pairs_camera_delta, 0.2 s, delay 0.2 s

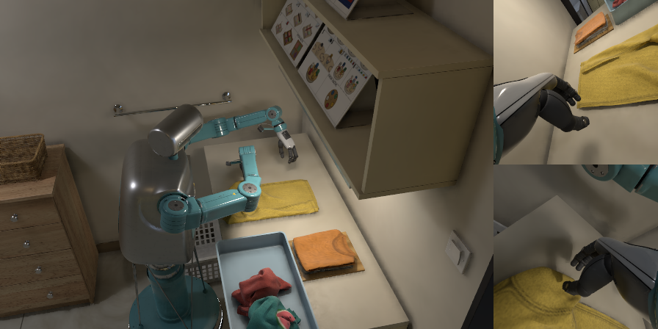R -8 47 2146, 3 80 60, -1 -60 80, 36, tips 14 21 124, 21 72 125, 4 72 125. L 188 -30 2137, 3 80 60, -65 -44 62, 37, tips 15 -21 124, 21 -73 126, 4 -73 125. Base. Camera 1378, -3 -80 -60

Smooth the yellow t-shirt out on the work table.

R: position x=+0 y=+20 z=+16 rotation rx=+0.1 ry=+0.2 rz=+0.0 grip=+1 thumb thumb_x=+0 thumb_y=+0 thumb_z=+0 index index_x=+0 index_y=+0 index_z=+0 middle middle_x=+0 middle_y=+0 middle_z=+0 | L: position x=+0 y=+0 z=+0 grip=-1 thumb thumb_x=+0 thumb_y=+0 thumb_z=+0 index index_x=+0 index_y=+0 index_z=+0 middle middle_x=+0 middle_y=+0 middle_z=+0
